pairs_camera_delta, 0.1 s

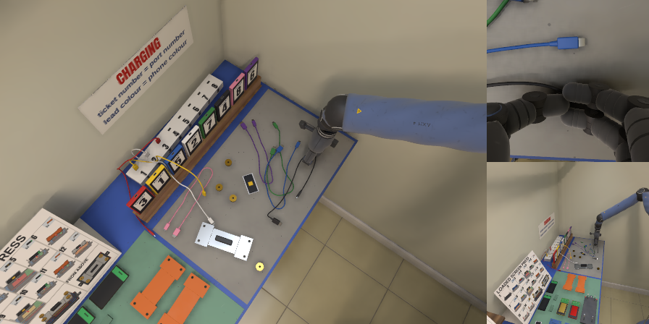R 251 -33 1136, -1 36 93, 59 -75 29, 0, tips 0 -10 159, 15 4 160, -15 3 160. Base. Camera 1880, 1 -35 -94

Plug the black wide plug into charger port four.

position x=+10 y=-11 z=+5 rotation rx=+0.2 ry=+0.1 rz=+0.0 thumb thumb_x=+0 thumb_y=+8 thumb_z=-5 index index_x=+0 index_y=-6 index_z=-3 middle middle_x=+0 middle_y=-6 middle_z=-3 | base forward=+0 left=+0 turn_left=+0.0
